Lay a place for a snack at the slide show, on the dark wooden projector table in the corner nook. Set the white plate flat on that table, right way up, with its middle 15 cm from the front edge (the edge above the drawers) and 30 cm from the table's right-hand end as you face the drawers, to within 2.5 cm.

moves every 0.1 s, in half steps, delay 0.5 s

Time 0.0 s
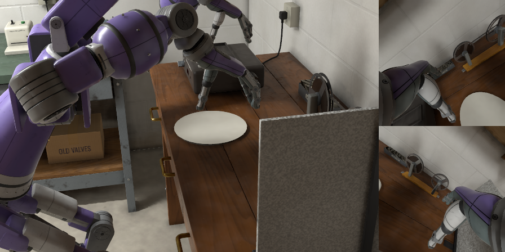C527 R515616503500600500599500516096t515488623i521606624m504606625r487607622e431586458 L525617617500600500401500484096t515512623i521394624m504394625r487393622e467620656

hold
R503508486503504499500 L498500517e490492518
R506518464506510501500 L493500546e473488545
R508534439512518502500 L491500559e466484554
R513550418517524502500 L494500553e463482551
R516568413520526504500 L497500535e477490531
R514578424519524506500 Le493494510
R514592437520522509500 L499502502
R516598450522522510500
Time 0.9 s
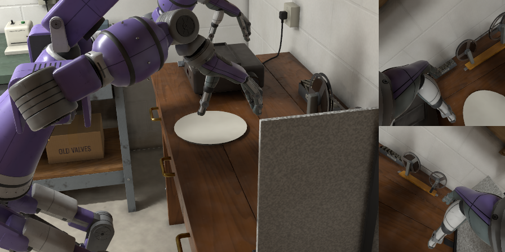C527 R516619496500600505600500508096t515488623i521606624m504606625r487607622e430592454 L524617625500600500401500485096t515512623i521394624m504394625r487393622e462618663

R517604468521520511500
R519608485518516512500
R523608508518514512500
R526600528520510513500
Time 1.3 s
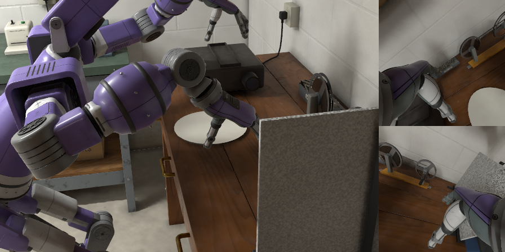C527 R519633482498598519600503492096t515488623i521606624m504606625r487607622e430609449 L523617629500600500401500485096t515512623i521394624m504394625r487393622e459617667

R530572553520508513500
R532532579519504515500
R533508598516498513500 L501500503
R529502605512494511500
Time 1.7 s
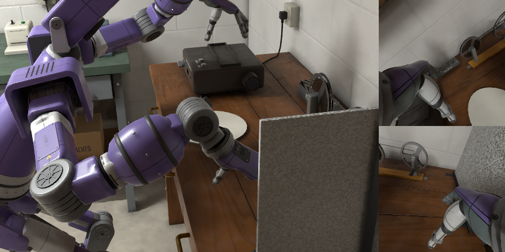C527 R523655477494594535597514481096t515488623i521606624m504606625r487607622e434634450 L523617629500600500401500485096t515512623i521394624m504394625r487393622e459617668

R524500606510494507500
R520498606507492504500
R515500611505490503500
R512502611504490505500
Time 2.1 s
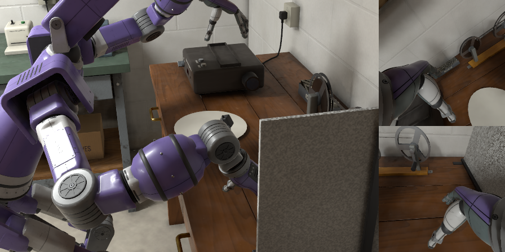C527 R529668490485586549594528480096t515488623i521606624m504606625r487607622e441642454 L523617629500600500401500484096t515512623i521394624m504394625r487393622e459616667

R508502611504488502500
R504500609503488499500
R500500609501488498500
R496502612499488497500
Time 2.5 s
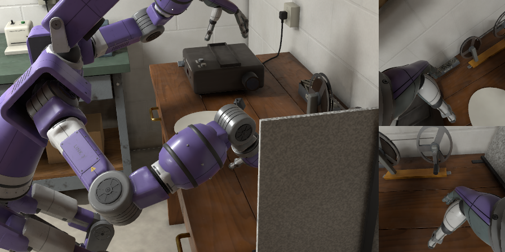C527 R534668517477582553593534488096t515488623i521606624m504606625r487607622e458651467 L523617630500600500401500484096t515512623i521394624m504394625r487393622e459616668

R493502610499486497500
R492502612498486495500
R490500611498486495500
R485498608497486494500
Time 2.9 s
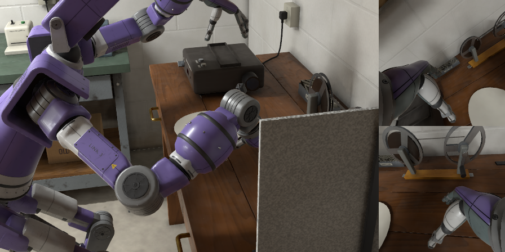C527 R535668541472581552594535497096t515488623i521606624m504606625r487607622e469655480 L523617630500600500401500484096t515512623i521394624m504394625r487393622e459616668

R478496607496486491500
R475496605497486489500
R472498606498486487500
R468496608496486486500e516494566
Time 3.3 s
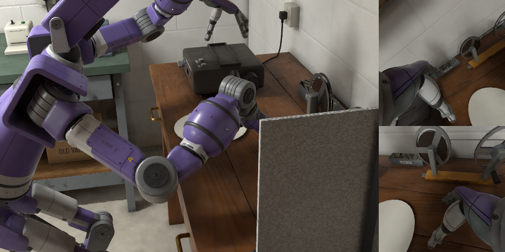C527 R533668564469582548594532506096t515488623i521606624m504606625r487607622e476657494 L523617630500600500401500484096t515512623i521394624m504394625r487393622e459616668

R465496606496486486500e514490567
R462498607495484484500
R457502604496486482500
R447504601497486480500
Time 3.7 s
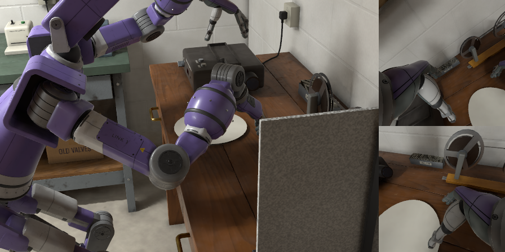C527 R528668588470586542595525516096t515488623i521606624m504606625r487607622e481657509 L523617630500600500401500484096t515512623i521394624m504394625r487393622e459616668

R442508594497486480500
R443512588495486479500
R445520580497486480500e493502551
R451526565498488483500
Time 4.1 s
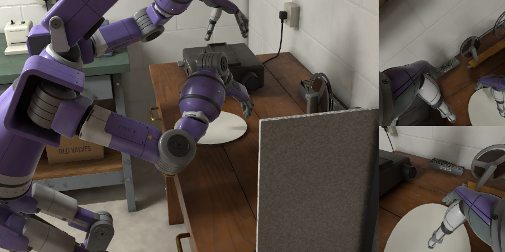C527 R521667607475590536596517524096t515488623i521606624m504606625r487607622e483656520 L523617630500600500401500484096t515512623i521394624m504394625r487393622e459616668

R462528545499492486500
R470528534499494490500
R484520521
R493510508501500498500
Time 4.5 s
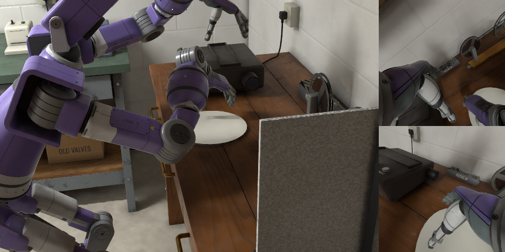C527 R509670627486594531594503534096t515488623i521606624m504606625r487607622e483656534 L523617630500600500401500484096t515512623i521394624m504394625r487393622e459616668

hold
hold
hold
R502512496
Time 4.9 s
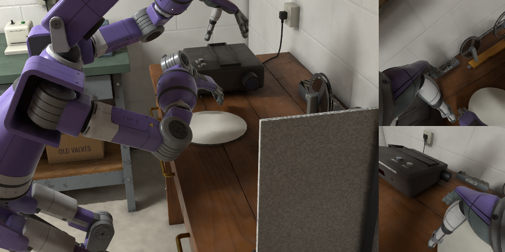C527 R502676637493595529592495539096t515488623i521606624m504606625r487607622e480659542 L523617630500600500401500484096t515512623i521394624m504394625r487393622e459616668

R504524493
R502524488
R502516483
R505510473
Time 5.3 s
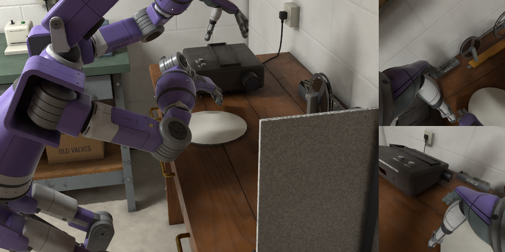C527 R502676637493595529592494539096t515488623i521606624m504606625r487607622e480659542 L523617630500600500401500484096t515512623i521394624m504394625r487393622e459616668

R507504463
R512504445
R516504429e505504432
R518504412t497500500e503502415
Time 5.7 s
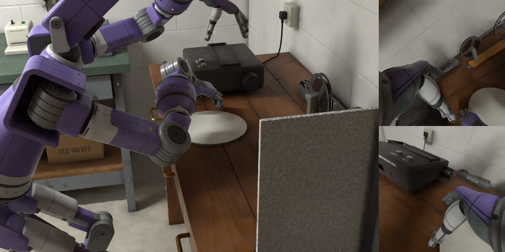C527 R502680635493595529592495539096t515488623i521606624m504606625r487607622e479661540 L523617630500600500401500484096t515512623i521394624m504394625r487393622e459616668

R520504401t496500500e496502407
R520506397r499499500e489502403
R519506394t495500500m499499500e484498400
R520506392e478494399
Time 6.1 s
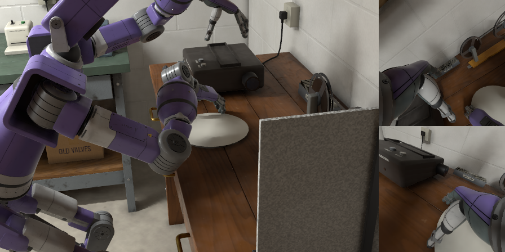C527 R504681624494595530592494539096t518488623i521606624m505607625r488607621e480663529 L523617630500600500401500484096t515512623i521394624m504394625r487393622e459616668

R519504394t495501500e474488402
R519504394t495501500r498499501
R521502391m499498501r498498501
R518502391t495501500
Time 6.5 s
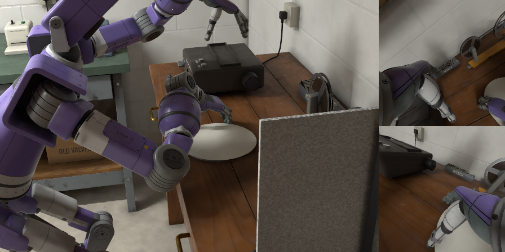C527 R508681606494595530592494539096t517487623i521606624m505607625r488607621e479663514 L523617630500600500401500485096t515512623i521394624m504394625r487393622e459616668

R516502395
R518502396t496502500
R521502395t497502500m499499500r500498501e449456422
R520504392
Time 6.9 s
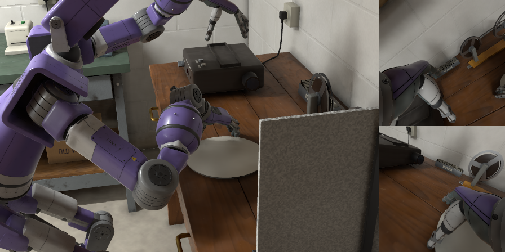C527 R511681584494595530592494539096t516487623i521606624m504607625r487608621e473661493 L523617630500600500401500485096t515512623i521394624m504394625r487393622e459616668

R519504394m499500500
R517504407t498501500
R517504418
R516504433r500498500
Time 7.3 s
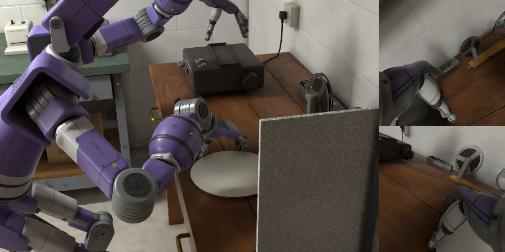C527 R516681559493595530592494539096t514488623i521606624m504606626r487607622e461653470 L523617630500600500401500485096t515512623i521394624m504394625r487393622e459616668

R513504448
R508504464m500499500
R504504475m500499500
R502504488r499499500
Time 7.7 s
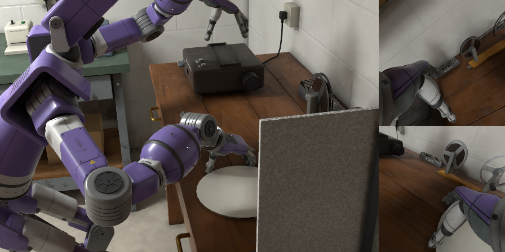C527 R519681542493595530592494539096t515488623i521606624m503606625r487607622e452646461 L523617630500600500401500485096t515512623i521394624m504394625r487393622e459616668

Rt498501500
Rt498502500
hold
Rt498503500m500501500
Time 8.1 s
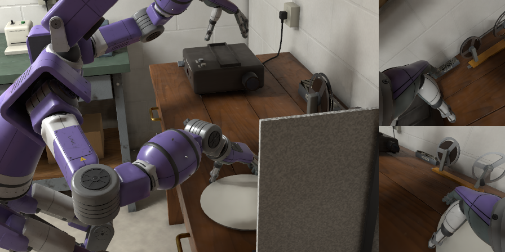C527 R521681532493595530592494539096t515488623i521606624m504606625r488606622e447642456 L523617630500600500401500484096t515512623i521394624m504394625r487393622e459616668

Rt498503500r499500500
Rt498504501
Rt499505501
R499496502498500499500
R496476511492502498500r499499501
R489450519486506497500t499501500m500499500
R477428522481508497500t501496500
R467416519480508496500t501495500r501501500
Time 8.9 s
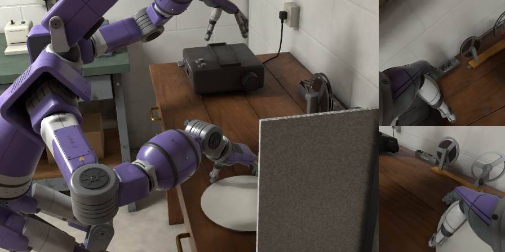C527 R521681531493595529592495539096t515489622i521606624m504607625r487607621e447641456 L523617630500600500401500484096t515512623i521394624m504394625r487393622e459616668

R460416510477508497500
R460424506477508497500e536474517
R461434504481508497500
R468452501485506499500
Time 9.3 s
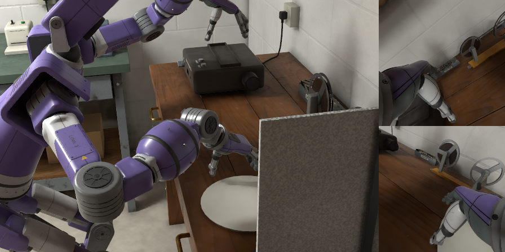C527 R518671534496598521593497536096t514492623i521606624m504606625r486606622e451640458 L523617630500600500401500484096t515512623i521394624m504394625r487393622e459616668

R478468499489502499500
R487482500493502501500
hold
hold
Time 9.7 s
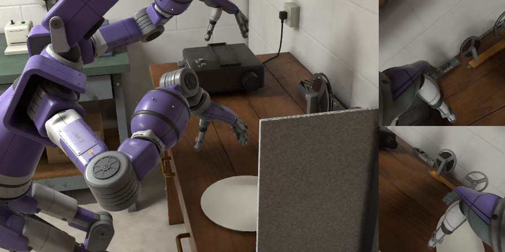C527 R510655535500600505595498530096t515488623i521606624m504606625r487607622e457636461 L523617630500600500401500484096t515512623i521394624m504394625r487393622e459616668

R500500500
hold
hold
hold
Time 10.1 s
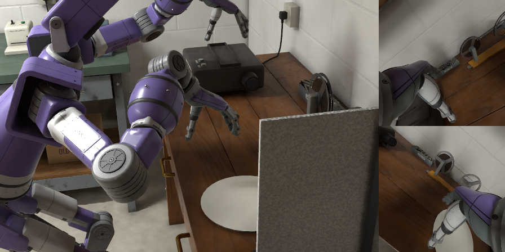C527 R507650535500600500596500529096t515488623i521606624m504606625r487607622e460634463 L523617630500600500401500484096t515512623i521394624m504394625r487393622e459616668

hold
hold
hold
hold
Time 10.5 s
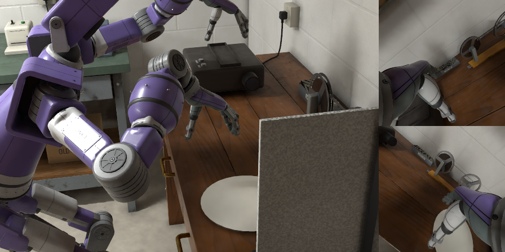C527 R507650535500600500596500529096t515488623i521606624m504606625r487607622e460634463 L523617630500600500401500484096t515512623i521394624m504394625r487393622e459616668

hold
hold
hold
hold
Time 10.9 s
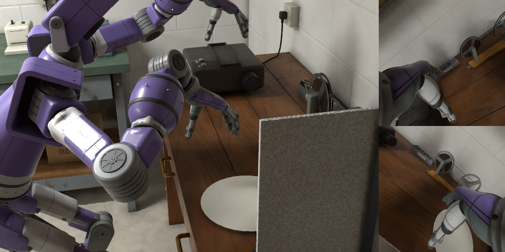C527 R507650535500600500596500529096t515488623i521606624m504606625r487607622e460634463 L523617630500600500401500484096t515512623i521394624m504394625r487393622e459616668

done
